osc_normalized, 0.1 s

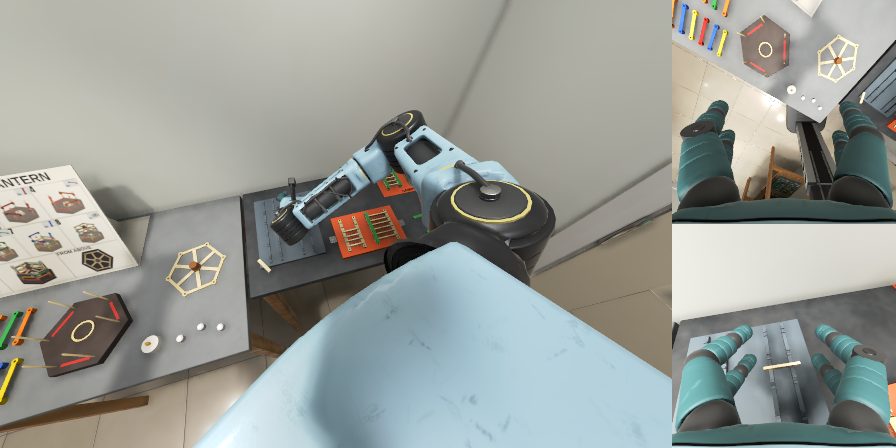R 506 -306 875, 61 -56 -55, -68 -73 0, 65, tips 19 -40 131, 19 40 131, -19 40 131, -19 -41 131. L 533 249 1180, 0 0 -100, 0 -100 0, 112, tips 19 66 131, 19 -66 131, -19 -66 131, -19 66 131. Base. Head -47 57. Camera 102 -52 1432, 38 -40 -84, -73 -69 0

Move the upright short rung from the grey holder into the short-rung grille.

[-0.002, 0.005, -0.009, 0.135, 0.084, -0.172, -0.16, 0.000, 0.000, 0.000, 0.000, 0.000, 0.000, 0.000, 0.000, 0.000, 0.000, 0.000, 0.000, 0.000, 0.000, 0.000, 0.000, 0.000, 0.000, -1.00, 0.000, 0.000, 0.000, 0.000, 0.000, 0.000, 0.000, 0.000, 0.000, 0.000, 0.000, 0.000, 0.000, 0.000, 0.000, 0.000, 0.000]
